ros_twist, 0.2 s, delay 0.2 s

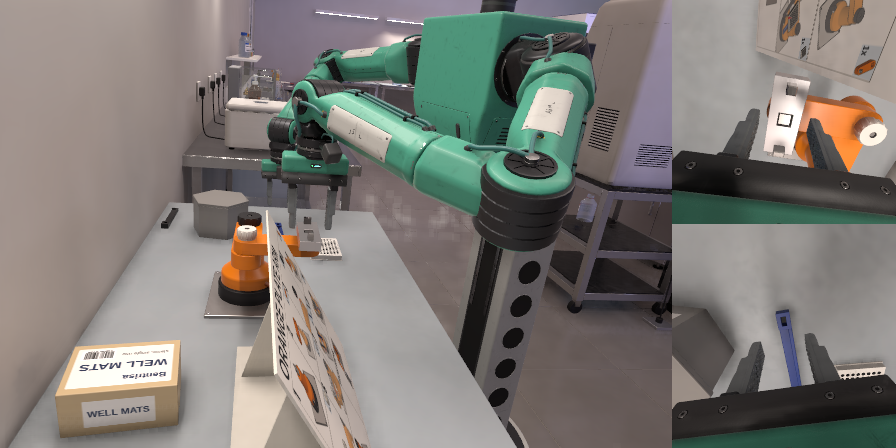R 436 -357 89, 0 1 -100, -100 8 0, 46. L 490 202 230, 0 0 -100, 99 -17 0, 53. Base. Camera 704 977 515, -30 -89 -34, -95 29 9

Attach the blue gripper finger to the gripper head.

right_twist: {linear: {x: 0.000, y: -0.013, z: -0.088}, angular: {x: -0.02, y: -0.01, z: 0.00}}
right_gripper: {position: 0.042}
left_twist: {linear: {x: -0.087, y: 0.122, z: 0.076}, angular: {x: -0.23, y: -0.01, z: 0.39}}
left_gripper: {position: 0.056}
cmd_vel: {linear: {x: 0.000, y: 0.000}, angular: {z: 0.00}}
